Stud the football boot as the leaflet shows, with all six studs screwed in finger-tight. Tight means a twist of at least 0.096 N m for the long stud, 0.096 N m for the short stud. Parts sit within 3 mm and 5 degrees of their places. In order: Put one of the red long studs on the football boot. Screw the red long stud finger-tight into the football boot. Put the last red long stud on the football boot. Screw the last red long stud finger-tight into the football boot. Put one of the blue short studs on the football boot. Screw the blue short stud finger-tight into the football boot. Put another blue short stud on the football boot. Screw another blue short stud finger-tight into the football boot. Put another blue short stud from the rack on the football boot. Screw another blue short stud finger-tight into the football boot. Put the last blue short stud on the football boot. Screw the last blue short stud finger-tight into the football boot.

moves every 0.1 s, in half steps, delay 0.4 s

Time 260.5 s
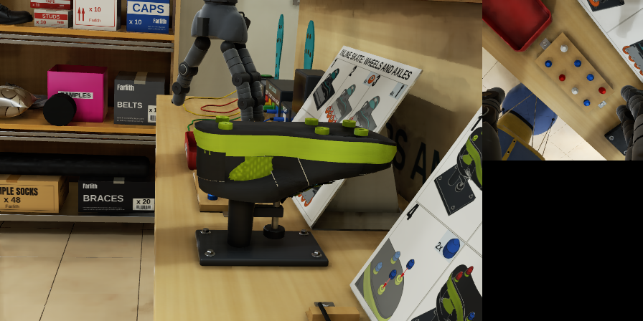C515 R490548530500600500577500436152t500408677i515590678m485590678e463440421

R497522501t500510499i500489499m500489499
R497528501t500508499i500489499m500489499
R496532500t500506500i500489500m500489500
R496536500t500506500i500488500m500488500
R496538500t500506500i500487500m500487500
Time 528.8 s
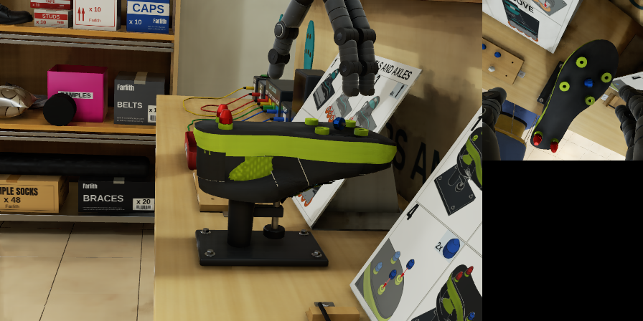C515 R527524470500600497555498417151t500412677i515585678m485586679e444430394

R502498496500602500500t500506500i500488500m500489500
R502498496500604500500t500507500i500488500m500489500e530524484
R504496497498602499500t500508500i500488500m500489500
R504496497498602499500t500509500i500488500m500488500
R504500497498602499500t500509500i500488500m500488500
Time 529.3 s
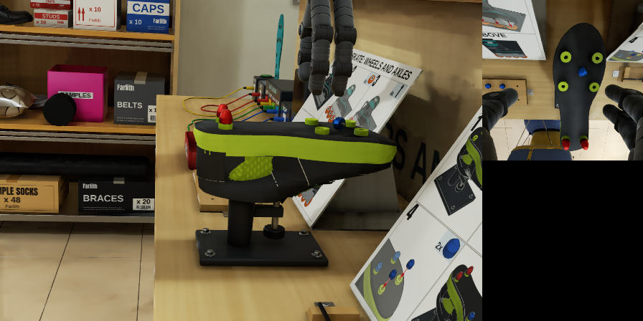C515 R528524469499600497500497400118t500427677i515566678m485568678e450435391

R504500496499600497500t500509500i500488500m500488500e519518485
R504500496498598495500t500509500i500488500m500488500e507508490
R502498496496596491500t500509500i500488500m500488500e503502495
R502500496494594490500t500509500i500488500m500488500e503502499
R502500496496592487500t500511500i500488500m500488500e499500502
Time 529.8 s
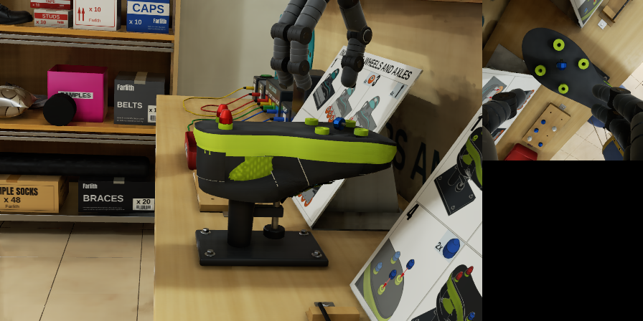C515 R529524468498600499419497441088t500439677i515548678m485551678e457441386

R504502496496590485500t500512500i500488500m500487500e496498504
R503500495496588480500t500512500i500488500m500487500e495494506
R502502496495590478500t500513500i500495500m500493500e495492511
R501502498497588474500t500513500i500495500m500494500e494492513
R502504496500586473500t500513500i500498500m500496500e493490514
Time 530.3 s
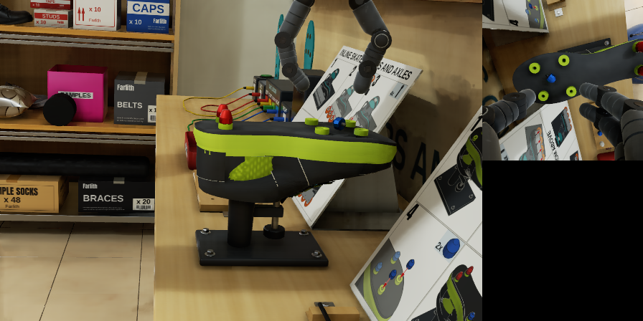C515 R531525466504600496403505525057t500453677i515531678m485533678e457441385

R502504496502584470500t500502499m500498499e491488518
R502502496503582468500t500504499i500496499m500495499e489488521
R501504498504582466500i500499500m500499500e488486528
R501504498507580463500t500505499i500498499m500498499e490486529
R503504499509580460500t500507499i500497499m500497499e490486533
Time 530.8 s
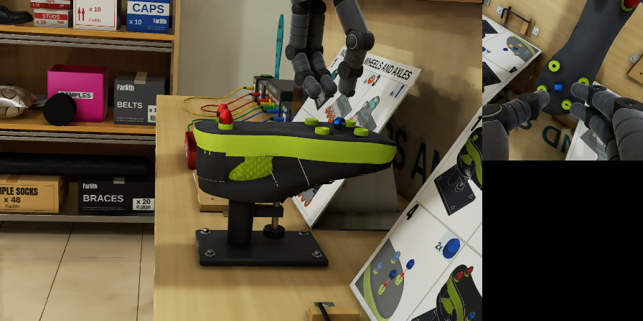C515 R532526465517597485454521587026t500472677i515520678m485521678e455439388

R503504499512580459500t500507498i500496498m500496498e489486535
R501504498512578457500e488486537
R501504498513572455500t500499501i500503501m500503501e479480546
R501504498513566455500e457468564
R500502500512556459500e447462574
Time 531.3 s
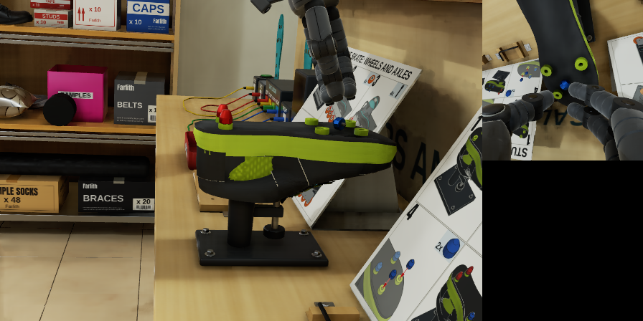C515 R534528463531591472532518593017t500478676i515517677m485517677e451434395

R497502501508540466500t500499501m500502501e466476559
R500502500503526472500
R501506498497512483500e492496534
R501502498494504490500e482492536
R497498501495500493500e479490532
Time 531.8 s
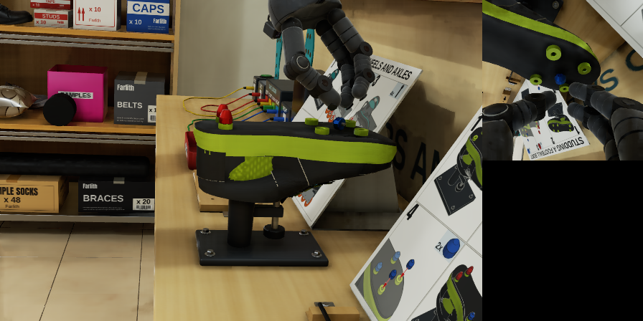C515 R536530462543580459582485556016t500480676i515518678m485518678e442427410

Re484492523
hold
hold
R499498502
R499498502498500499500
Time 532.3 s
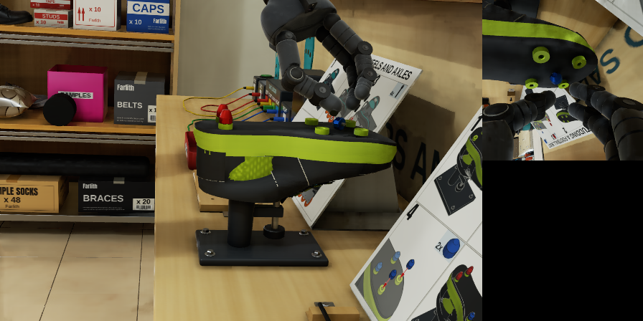C515 R536531462549572452585472546017t500479677i515518678m485519678e437424420

hold
hold
hold
R495500502
R495504502
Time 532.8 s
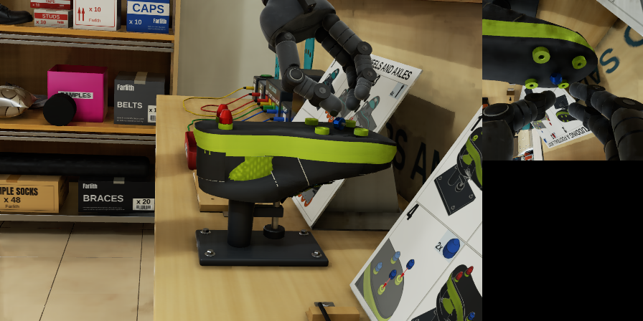C515 R536531461550572452584472546017t500479677i515518678m485519678e436424421

R495506502
R496508503e504502502
R496508503
R495508502
R497508501
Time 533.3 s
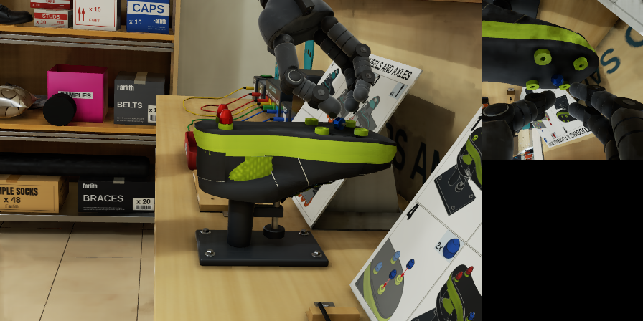C515 R536532461550572451584472546017t500479677i515518678m485519678e437424422

R498506499
R497502501
R496500503
R498500504
R499500502
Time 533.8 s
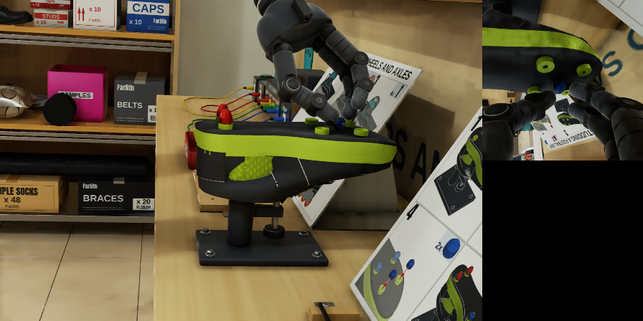C515 R536534461550572451584472546017t500479677i515518678m485519678e437425422

hold
R497498501
R495498502
R496500503
hold
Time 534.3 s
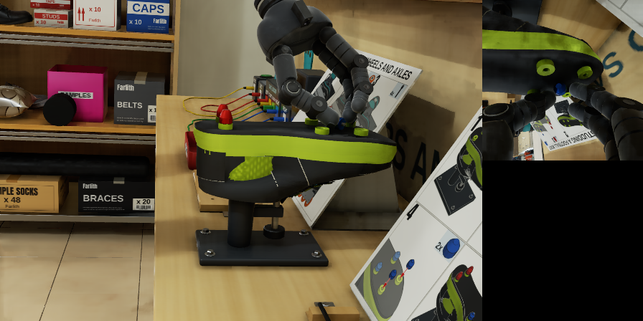C515 R536535461550572451584473546017t500479677i515518678m485519678e438425422

R499500502
hold
R497500501
hold
hold
hold
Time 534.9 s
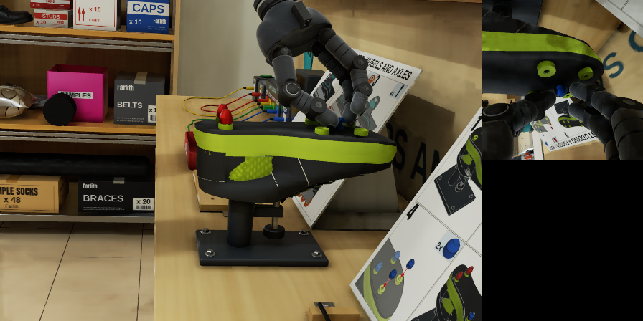C515 R536536461550572451584473546017t500479677i515518678m485519678e438425422

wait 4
Rt500501500i500499500m500498500
R499496502t500505500i500496500m500495500
hold
Rt500505500i500496500m500495500
Rt500499500i500501500m500495500
Rt500499500m500495500
Rm500495500
Rt500501500i500499500m500499500
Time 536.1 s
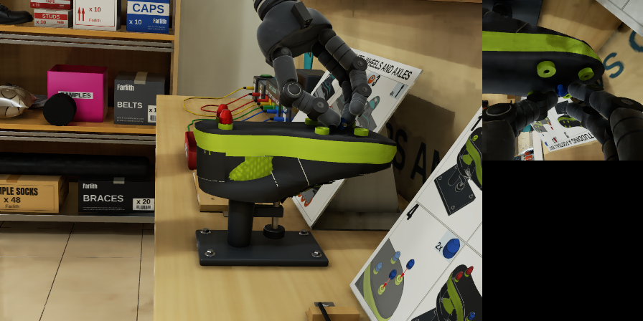C515 R536536461550572451584473546010t500483677i515516678m485515678e438425422

Rt500505499i500496499m500498499
Rt500507497i500494498m500497498
Rt500504499i500496499m500499499
Rt500503499i500496499m500499500
Ri500495499
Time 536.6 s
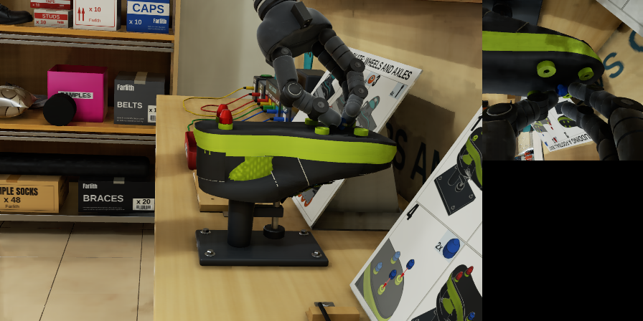C515 R536536461550572451584472546008t500483677i515517678m485509678e438425422

Rm500499500
Rt500503499
R497498501i500495498
Rt500504499i500494498
hold
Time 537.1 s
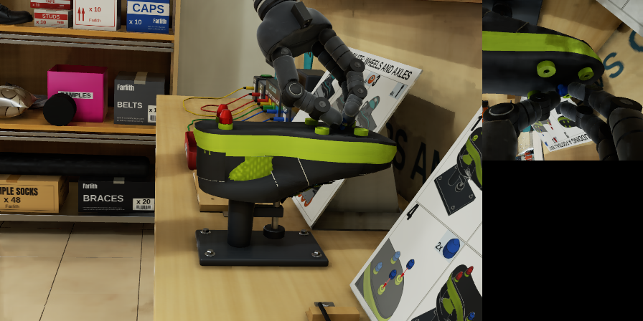C515 R536536461550572451584472546003t500486676i515516678m485508677e438425422

Rm500499499
hold
Ri500493498m500498500
Rt500504498m500499500
R499496502
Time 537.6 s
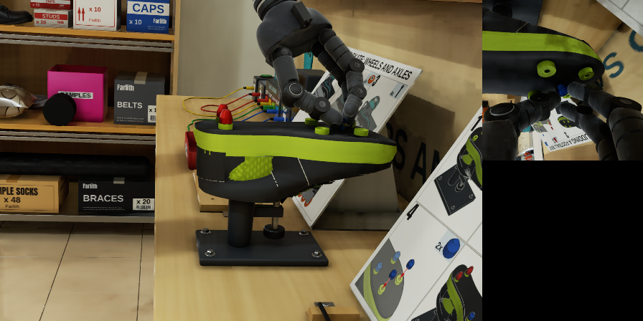C515 R536536461550572451584472546003t500486676i515516678m485507677e438425422

R499494502t500505498i500492497m500499499
hold
R497494501
R496494503
R496494503
Rt500505498i500492497m500499500
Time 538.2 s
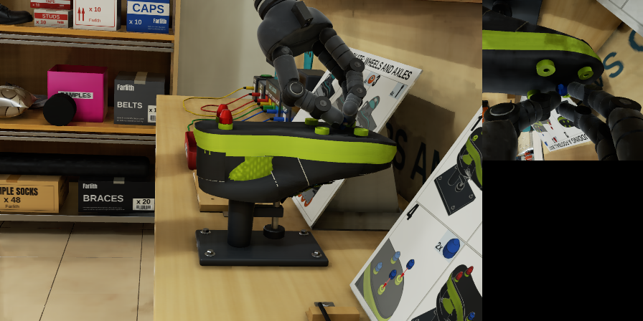C515 R536536461550572451584472546001t500487676i515515678m485505676e438425422

R499496502
Rt500506498
Ri500491497
hold
hold
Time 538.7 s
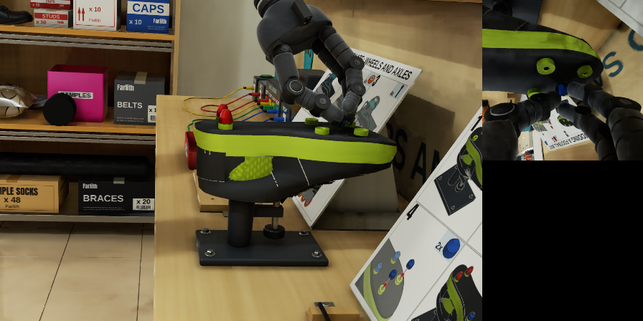C515 R536535461550572451584472546001t500487676i515515678m485504676e438425422

R497498501502500501500m500499500
R497496501503500504500t500506498i500490496
R498496499504500504500
R497496501504500504500t500507497
R497496501506500505500
R499494502506500505500
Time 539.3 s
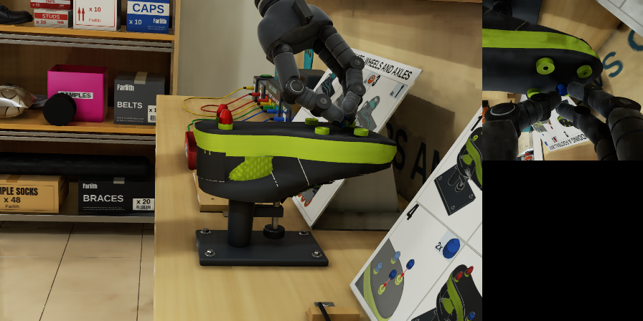C515 R536535461550572452585473546000t500487676i515515678m485503676e438425421

R498494499507500508500
R498496499509500509500
R499496497509500509500
R499496497509500509500
R500494500511500510500
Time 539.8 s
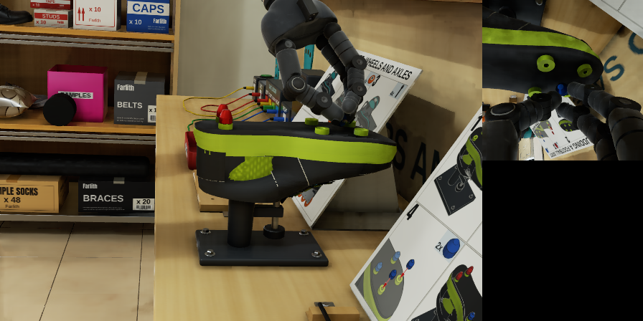C515 R536534461546577456586475545000t500487676i515515678m485503676e439425417

R500494500511500510500
R499496497511500510500
R499498497508500511500
R498496499508500511500e509506478
R499496502509500509500
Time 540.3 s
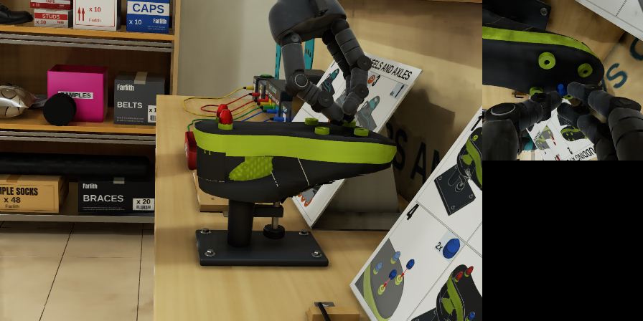C515 R536534461539584463588478543000t500487676i515515678m485503676e441427409

R498496499509500509500
R499496497509500509500
R499494497508500506500
R497496501506500505500t500506498i500489496
R496496503504500504500
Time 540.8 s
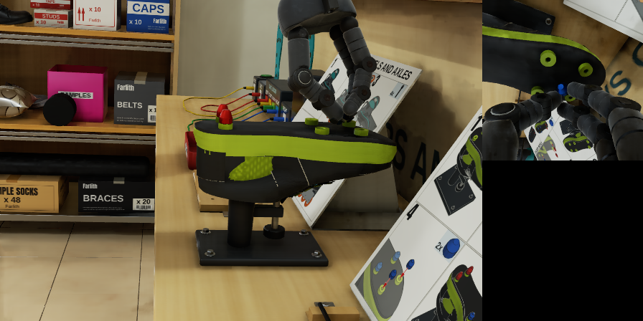C515 R536534460531590470590483541000t500487676i515515678m485503676e443428402

R499496502503500504500
R497496501
R497496501502500501500
hold
hold
